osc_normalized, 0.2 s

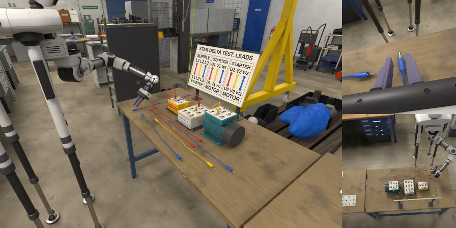R 593 9 49, -74 -1 -67, -1 100 0, 23. Base. Camera 145 -1135 610, 48 74 -47, 83 -55 -1

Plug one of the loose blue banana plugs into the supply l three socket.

[0.000, 0.006, -0.088, 0.000, 0.000, 0.000, 0.57, 0.000, 0.000, 0.000]
